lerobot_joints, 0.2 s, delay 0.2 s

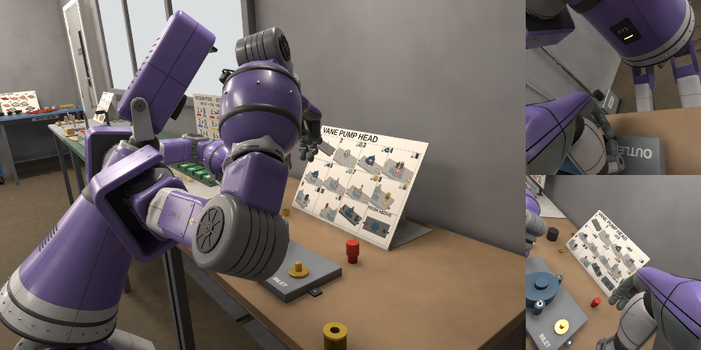R joints 143 86 -54 123 -66 100 -159, 332 -300 322, 0 0 -100, 91 42 0, 52, tips 15 13 124, 23 80 125, 6 81 125, -10 40 66. L joints 112 38 -92 128 111 -65 -57, 276 14 20, -2 -2 -100, 75 66 -3, 0, tips 18 -38 103, 19 -56 103, 6 -43 71, -10 -40 63. Torso joints 356. Base. Camera -54 -909 517, 43 85 -30, 88 -47 -7
{"right_j1.pos": 143.1, "right_j2.pos": 86.1, "right_j3.pos": -53.7, "right_j4.pos": 122.6, "right_j5.pos": -66.0, "right_j6.pos": 100.4, "right_j7.pos": -159.0, "right_grip.pos": 54, "right_thumb_x.pos": 15.1, "right_thumb_y.pos": 13.2, "right_thumb_z.pos": 124.4, "right_index_x.pos": 23.1, "right_index_y.pos": 80.3, "right_index_z.pos": 125.4, "right_middle_x.pos": 5.7, "right_middle_y.pos": 80.6, "right_middle_z.pos": 125.5, "right_ring_x.pos": -9.8, "right_ring_y.pos": 40.3, "right_ring_z.pos": 65.8, "left_j1.pos": 112.2, "left_j2.pos": 38.3, "left_j3.pos": -91.8, "left_j4.pos": 127.8, "left_j5.pos": 110.9, "left_j6.pos": -64.5, "left_j7.pos": -57.1, "left_grip.pos": 0, "left_thumb_x.pos": 18.3, "left_thumb_y.pos": -37.6, "left_thumb_z.pos": 102.8, "left_index_x.pos": 19.3, "left_index_y.pos": -55.5, "left_index_z.pos": 103.2, "left_middle_x.pos": 6.4, "left_middle_y.pos": -43.5, "left_middle_z.pos": 70.6, "left_ring_x.pos": -9.8, "left_ring_y.pos": -40.4, "left_ring_z.pos": 62.9, "t1.pos": 355.6, "forward.pos": 0.0, "left.pos": 0.0, "turn_left.pos": 0.0}

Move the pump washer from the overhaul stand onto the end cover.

{"right_j1.pos": 143.1, "right_j2.pos": 86.0, "right_j3.pos": -53.7, "right_j4.pos": 122.6, "right_j5.pos": -66.0, "right_j6.pos": 100.4, "right_j7.pos": -159.0, "right_grip.pos": 55, "right_thumb_x.pos": 15.4, "right_thumb_y.pos": 12.4, "right_thumb_z.pos": 124.5, "right_index_x.pos": 23.2, "right_index_y.pos": 80.4, "right_index_z.pos": 125.4, "right_middle_x.pos": 5.8, "right_middle_y.pos": 80.7, "right_middle_z.pos": 125.4, "right_ring_x.pos": -9.8, "right_ring_y.pos": 40.7, "right_ring_z.pos": 65.3, "left_j1.pos": 112.1, "left_j2.pos": 38.3, "left_j3.pos": -91.7, "left_j4.pos": 127.7, "left_j5.pos": 110.8, "left_j6.pos": -64.5, "left_j7.pos": -57.1, "left_grip.pos": 10, "left_thumb_x.pos": 17.8, "left_thumb_y.pos": -29.7, "left_thumb_z.pos": 106.9, "left_index_x.pos": 17.5, "left_index_y.pos": -65.1, "left_index_z.pos": 107.6, "left_middle_x.pos": 6.4, "left_middle_y.pos": -43.4, "left_middle_z.pos": 74.0, "left_ring_x.pos": -9.8, "left_ring_y.pos": -40.4, "left_ring_z.pos": 65.6, "t1.pos": 355.6, "forward.pos": 0.0, "left.pos": 0.0, "turn_left.pos": 0.0}
